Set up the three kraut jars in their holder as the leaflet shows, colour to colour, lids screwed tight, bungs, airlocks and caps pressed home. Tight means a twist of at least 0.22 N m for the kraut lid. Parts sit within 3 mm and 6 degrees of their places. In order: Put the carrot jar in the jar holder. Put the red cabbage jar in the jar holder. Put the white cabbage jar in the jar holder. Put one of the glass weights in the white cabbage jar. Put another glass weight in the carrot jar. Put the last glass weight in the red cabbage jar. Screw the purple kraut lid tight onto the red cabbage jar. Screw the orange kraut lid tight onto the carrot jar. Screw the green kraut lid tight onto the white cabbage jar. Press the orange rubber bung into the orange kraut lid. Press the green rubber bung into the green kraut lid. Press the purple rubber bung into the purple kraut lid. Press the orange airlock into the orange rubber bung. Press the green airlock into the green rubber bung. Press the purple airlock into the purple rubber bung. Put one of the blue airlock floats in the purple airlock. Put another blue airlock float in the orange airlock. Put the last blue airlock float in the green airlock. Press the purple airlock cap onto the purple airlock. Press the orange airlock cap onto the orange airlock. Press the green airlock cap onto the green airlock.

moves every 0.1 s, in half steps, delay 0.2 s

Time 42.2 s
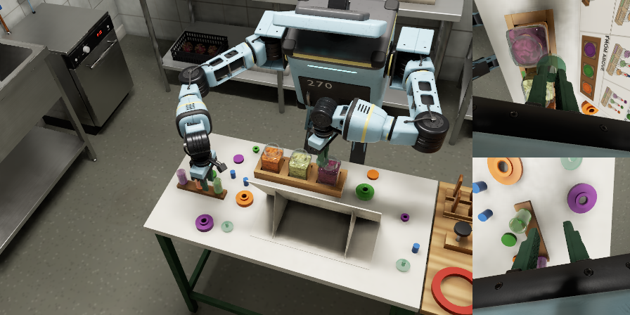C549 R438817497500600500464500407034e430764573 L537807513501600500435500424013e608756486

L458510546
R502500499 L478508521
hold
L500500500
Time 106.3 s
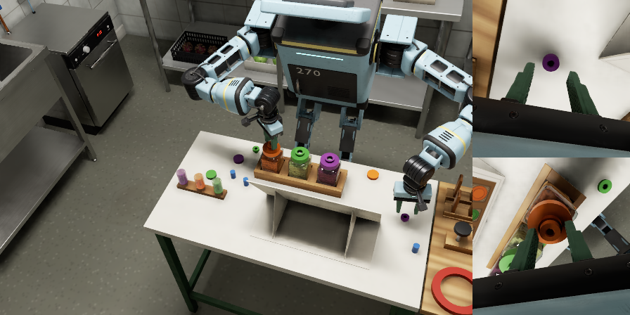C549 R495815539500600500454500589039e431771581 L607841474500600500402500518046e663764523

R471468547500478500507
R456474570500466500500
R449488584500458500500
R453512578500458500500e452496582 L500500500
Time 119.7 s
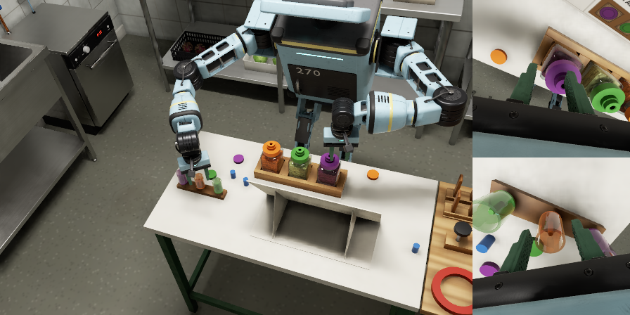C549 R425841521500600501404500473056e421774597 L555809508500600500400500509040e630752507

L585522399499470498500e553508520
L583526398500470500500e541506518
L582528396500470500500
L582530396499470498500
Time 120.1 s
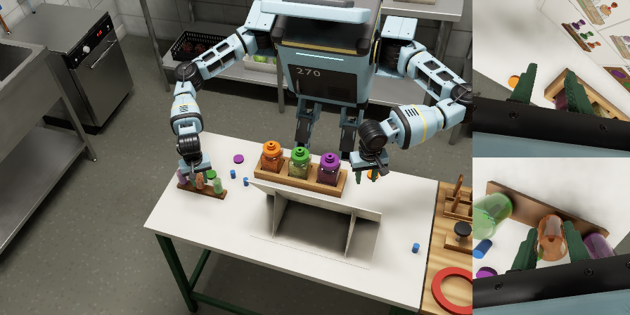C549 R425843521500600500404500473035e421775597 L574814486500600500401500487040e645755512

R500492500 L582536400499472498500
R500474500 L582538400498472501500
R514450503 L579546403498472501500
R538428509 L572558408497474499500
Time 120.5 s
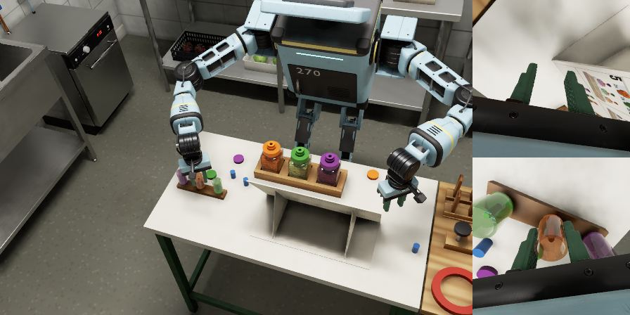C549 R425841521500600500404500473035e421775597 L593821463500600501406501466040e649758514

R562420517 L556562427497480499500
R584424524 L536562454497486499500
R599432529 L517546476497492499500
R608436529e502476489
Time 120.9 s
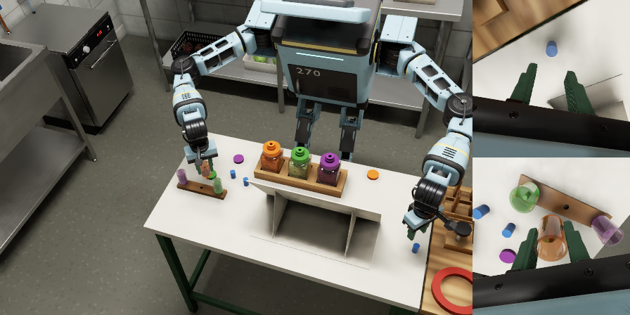C549 R435826523499600499404499473035e419770599 L608834445500600501414501450040e644764512

R608438529e505474481 L497504499
R608438531e513476472
R608440529e518478463
R609440527
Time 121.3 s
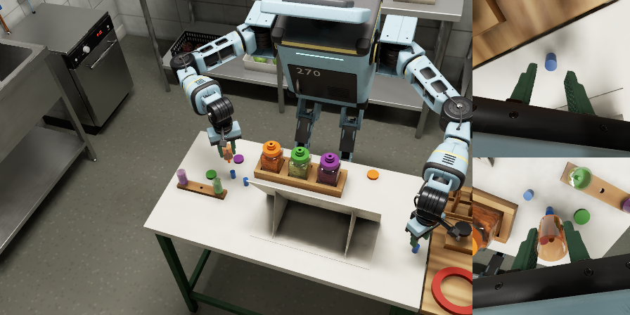C549 R458812530499600499404499474035e419765597 L609838443501600500415501447040e641767511

R609446527
R610448529e537472445
R595466526e535460452
R569490519e526466468 Le497494499
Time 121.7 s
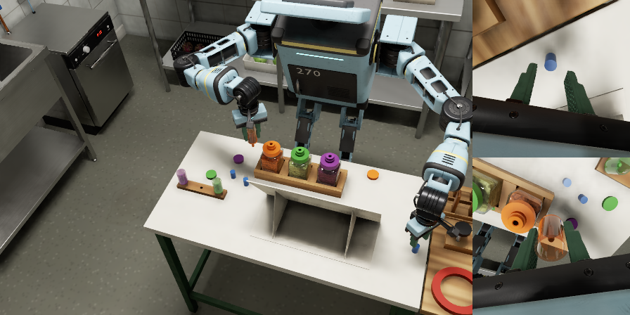C549 R482799536499600499404499474035e424760587 L609838443501600500415500448040e642767511

R540504510
R516502502
hold
hold
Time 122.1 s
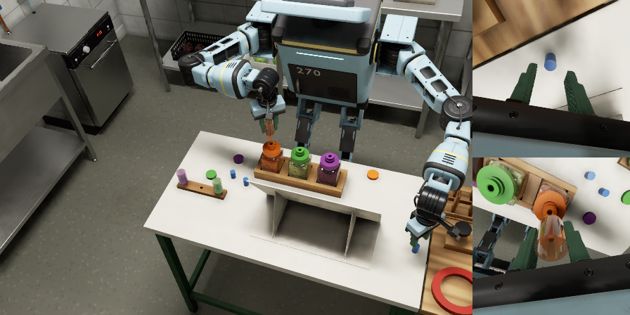C549 R495797539500600500404499473035e430754580 L609838443500600500415500448040e641766511

R500500500
R500510500500500500508
R500526500
R501534502
R501530502
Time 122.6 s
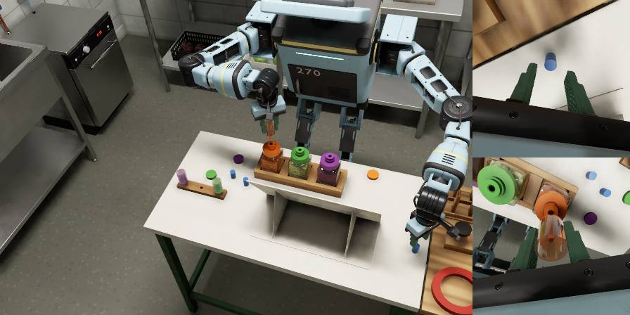C549 R495797539500600500404500473035e431755579 L609838443501600500415500448040e641766511

R500526500500500500508
R501524497
R499516498
R500506500
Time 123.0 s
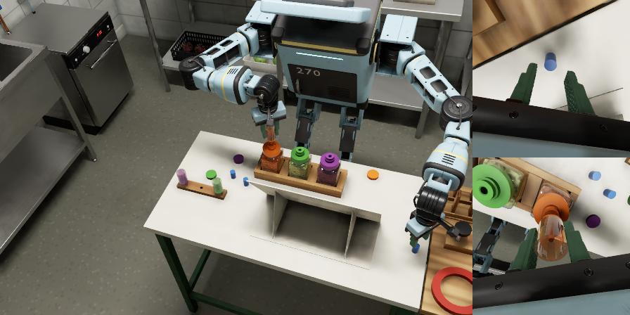C549 R495804539500600500404500473035e430758580 L609838443501600500415500448040e641766511

hold
hold
hold
R500500500500500500515
R500500500500500500511
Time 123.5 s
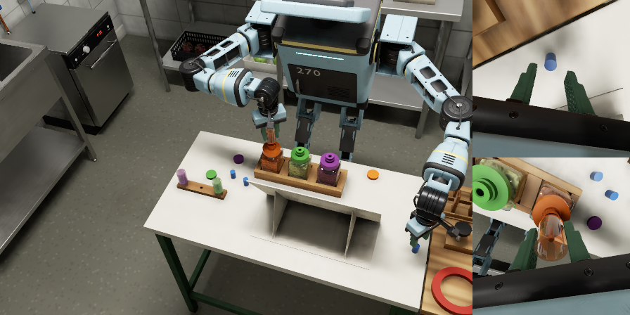C549 R495806539500600500404500473035e430760580 L609838443501600500415500448040e641766511

hold
hold
R500488500
R498466501
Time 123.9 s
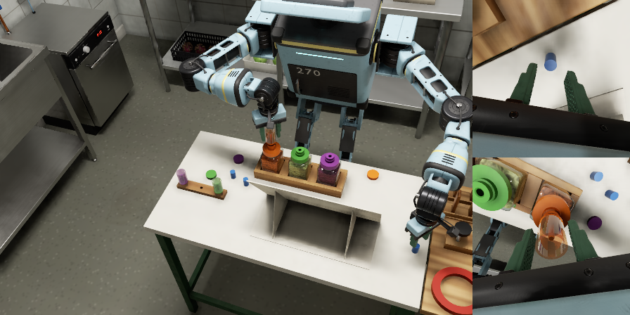C549 R495806539500600500404500473046e430760580 L609838443501600500415500448040e641766511

R498452501
R500452500
R501464502
hold
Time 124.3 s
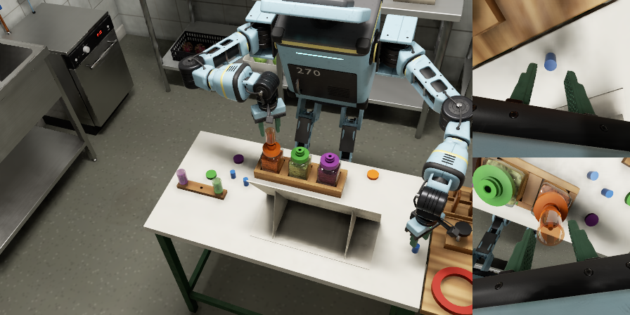C549 R495799539500600500404500473046e430757580 L609838443501600500415500448040e641766511

R500498500
R499500498500500500477
hold
R500500500
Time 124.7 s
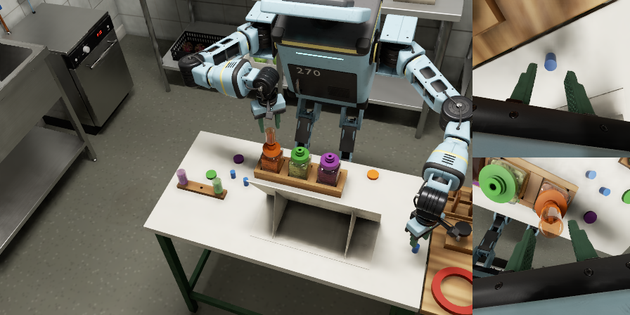C549 R495795539500600500404500473046e431754579 L609838443501600500415500448040e641767511

hold
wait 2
R500502500
R500510500
R499514498
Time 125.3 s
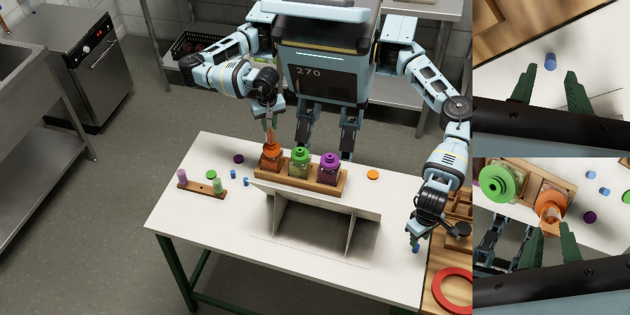C549 R495795539500600500404500473023e431754579 L609838443501600500415500448040e641767511

R499510498
hold
R500504500
hold
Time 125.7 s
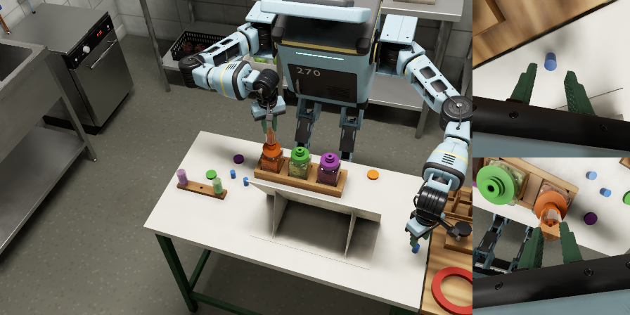C549 R495797539500600500404500473023e431755579 L609838443501600500415500448040e641766511

hold
R500500500
R500494500
R500486500e499476503
R500486500e499470503
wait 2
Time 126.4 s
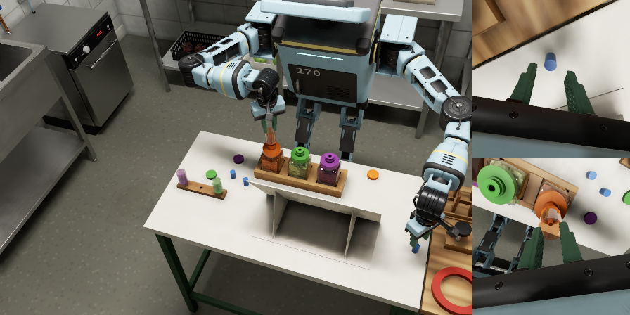C549 R495796539500600500404500473023e431753579 L609838443501600500415500448040e641767511

hold
hold
R500496500 L500500500
R497492499
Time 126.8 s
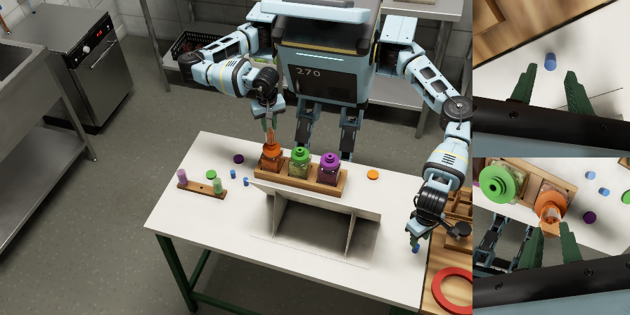C549 R495795539500600500404500473023e430751580 L609838443501600500415500448040e642767511

R482482492
R461476481500500500511
R431488466
R408506456500500500520
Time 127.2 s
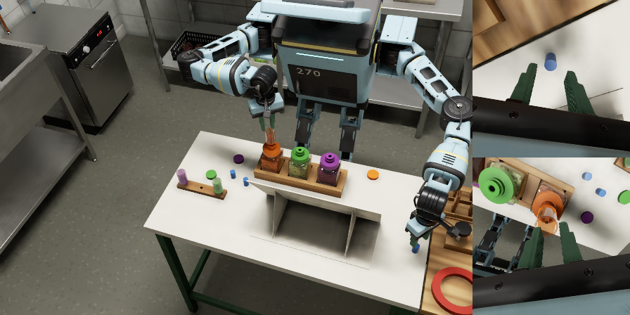C549 R492792538500600500404500473023e430751580 L609838443501600500415500448040e641767511

R395524450
R395534450500500500508e480514527
R397542449
R402548450498500501504
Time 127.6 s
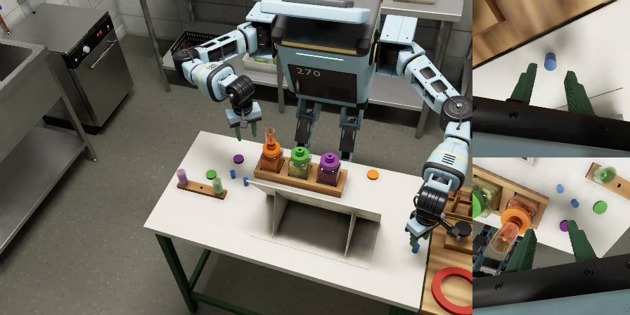C549 R472795528500600500404500474051e425753587 L609838443501600500415500448040e641767511

R413560456
R424570463
R442584471
R459590477
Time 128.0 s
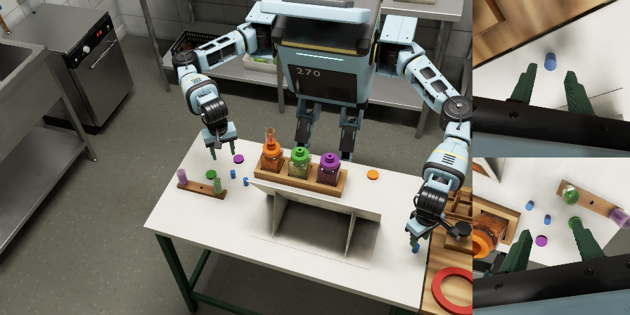C549 R451806518501600500404501474056e423757589 L609838443501600500415500448040e641767511

R478580487e506528493
R492562495
R497534499
R500512500
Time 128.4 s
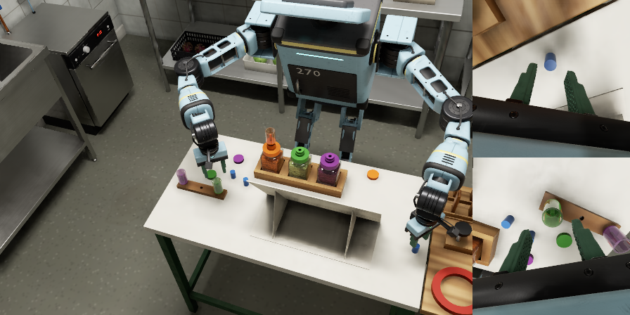C549 R443824514501600500404501474056e424765589 L609838443501600500415500448040e641767511

hold
hold
hold
hold
R500524500
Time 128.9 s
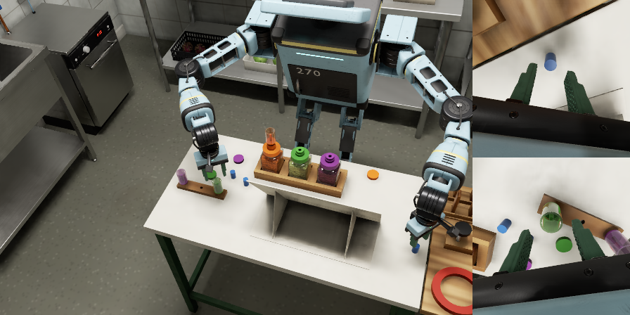C549 R443827514500600500404500474056e424767589 L609838443501600500415500448040e641767511

R499548503501500502500
R499560503
R500556500500500500500
R500548500
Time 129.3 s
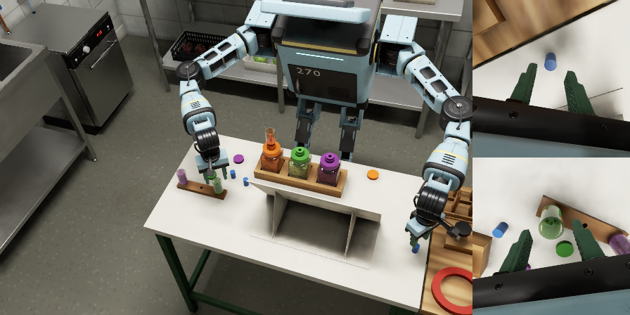C549 R443834514500600500404500473056e424769589 L609838443501600500415500448040e641767511

R502534499500500500469
R500518500
R500506500
hold
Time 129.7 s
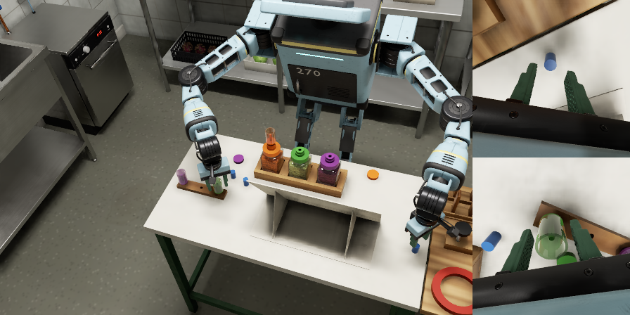C549 R443843514500600500404500473045e426774588 L609838443501600500415500448040e641767511

R500498500
R500482500
R504464500e494478502
R533448507e494472500
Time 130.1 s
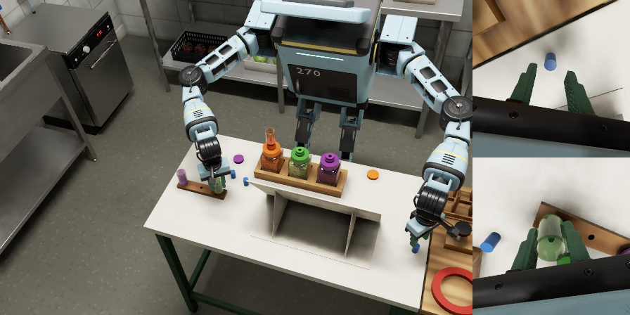C549 R443843514500600500404500473035e426774588 L609838443501600500415500448040e641767511

R565438514e497472497
R590432517
R604428520
R611432522
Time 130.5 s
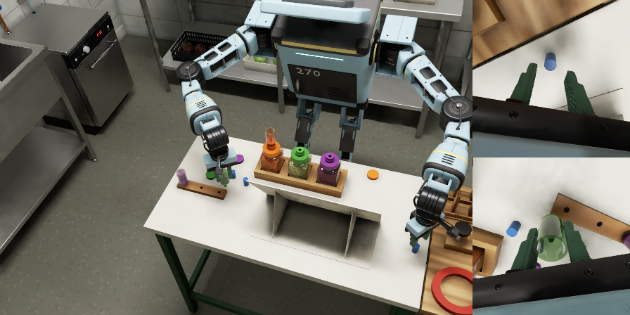C549 R452830516499600500404499474035e425769588 L609838443501600500415500448040e641767511

R613434521
R618434523e533470457
R618434523e540464453
R616438524e547468450
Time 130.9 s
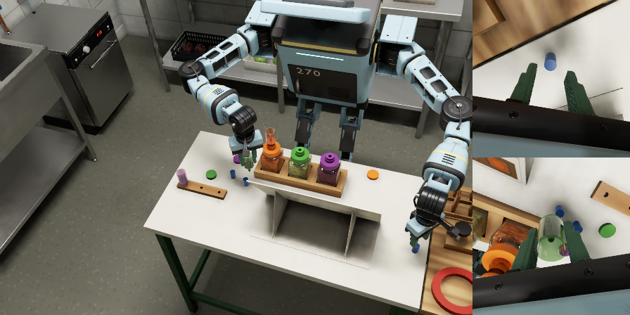C549 R477815521499600500404499474035e428764582 L609838443501600500415500448040e641767511

R616442524e555472447
R618444523e563470446
R614454523e570472448
R590474517e560484460
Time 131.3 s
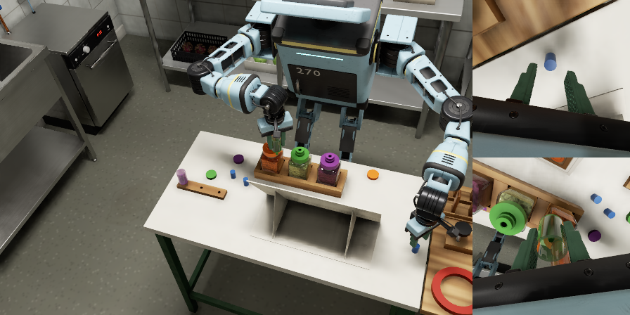C549 R503801526499600500404499474035e439757571 L609838443501600500415501448040e641767511

R562494511e540494476
R530502506
hold
hold
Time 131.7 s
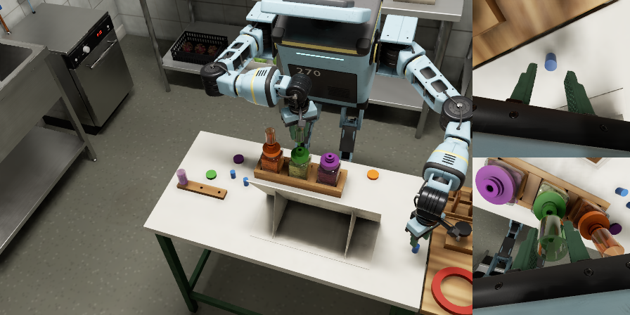C549 R521797529499600500404499474035e452753562 L609838443501600500415500448040e641767511

hold
R497516499500500500508
R497532499
R497534499
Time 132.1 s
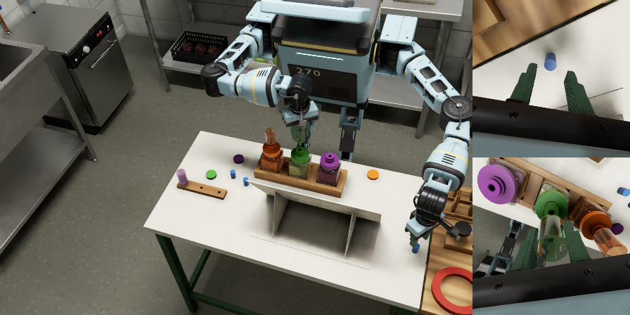C549 R521797529500600500404500474035e452753562 L609838443501600500415500448040e641767511

R498526501
R500522500500500500508
R500522500
R499514498
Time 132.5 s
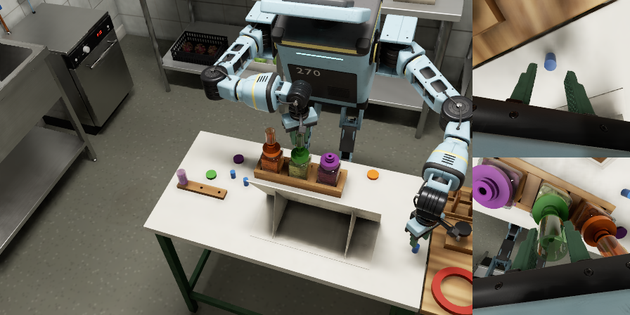C549 R521804529500600500404500474035e451756562 L609838443501600500415500448040e641767511

hold
hold
R500500500498500501514
R500500500498500501511
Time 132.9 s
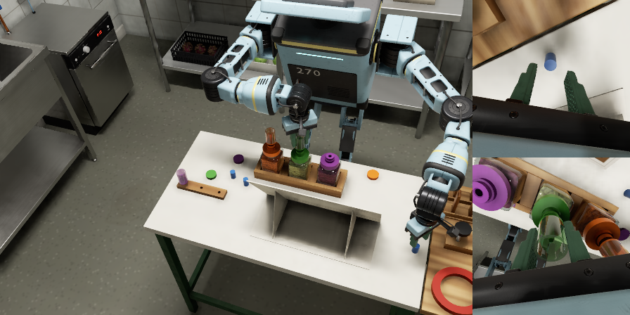C549 R521806529500600501404500474035e451758562 L609838443501600500415500448040e641767511

R500496500
R500476500
R500454500
R501448502
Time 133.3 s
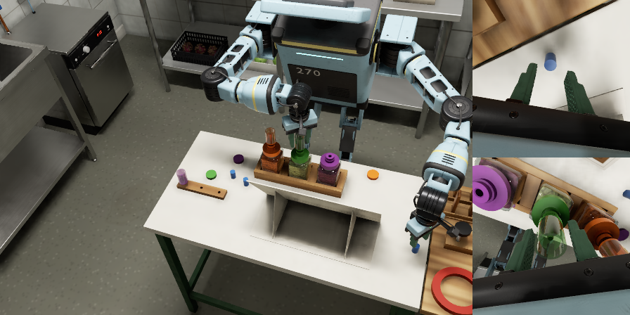C549 R521806529500600500404500474046e451758562 L609838443501600500415500448040e641767511

R501456502
R500474500
hold
hold
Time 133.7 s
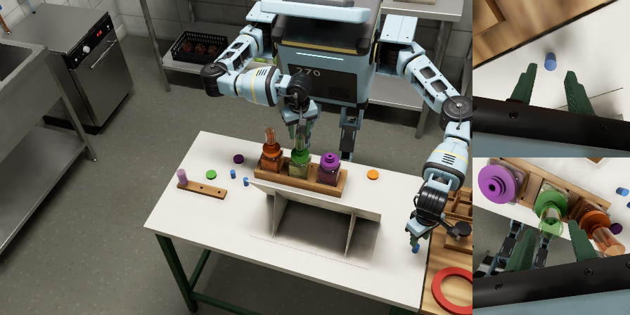C549 R521795529500600500404500474046e452753562 L609838443501600500415500448040e641766511

R500500500500500500477
hold
hold
hold
hold
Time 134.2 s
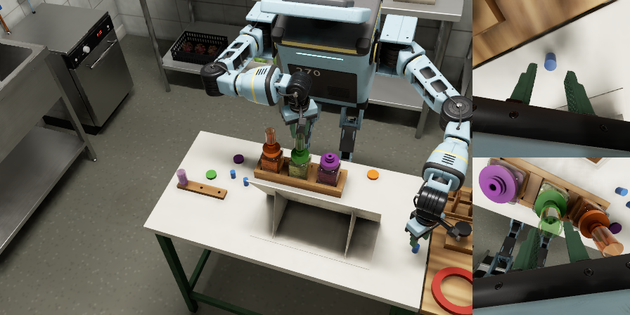C549 R521795529500600500404500474026e452752562 L609838443501600500415500448040e641767511

hold
R500504500
R500512500
R499516498
R499510498
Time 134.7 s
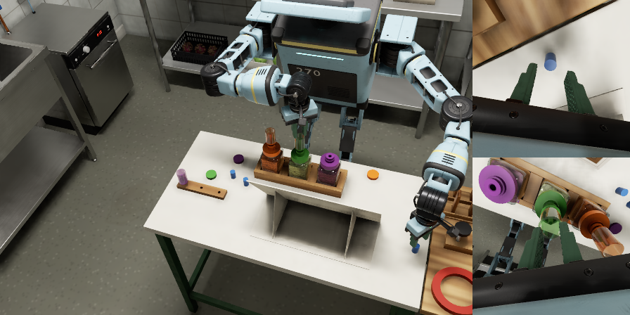C549 R521796529500600500404500474023e452752562 L609838443501600500415500448040e641766511

R500504500
hold
hold
R500500500e498492501
R500492500
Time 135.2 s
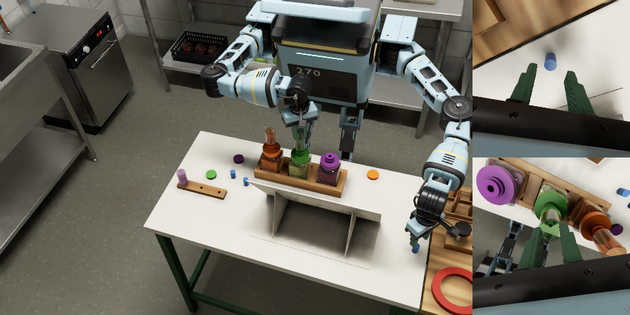C549 R521797529500600500404500474023e452754562 L609838443501600500415500448040e641766511

R500484500
R500486500
hold
R500500500
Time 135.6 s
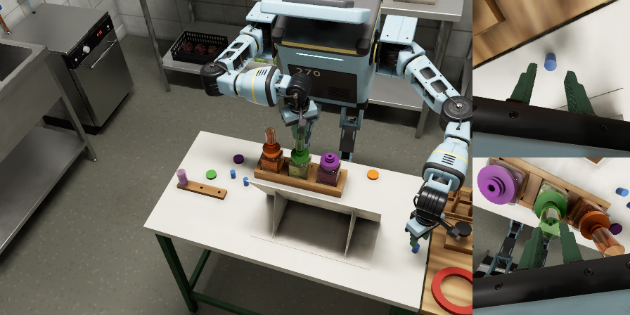C549 R521796529500600500404500474023e452752562 L609838443501600500415500448040e641767511

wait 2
R500498500
R498492501
R480476499
R459464499500500500507
